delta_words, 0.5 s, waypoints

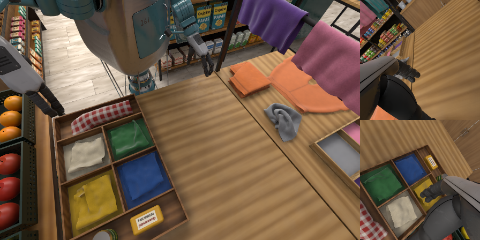R -321 309 271, -28 91 31, 60 42 -68, 96, tips 15 -12 123, 21 106 124, 4 106 125. L 99 482 581, 7 100 -7, -70 9 71, 96, tips 15 12 123, 21 -105 124, 4 -106 126. Base. Camera 1379, 3 85 53, 100 -4 0

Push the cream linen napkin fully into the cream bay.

R up 1 away 1 tipaway 0t500500500i500500500m500500500 L left 2 up 5 away 1 tipaway 0 close 1t500500500i500499500m500500500 B500500500
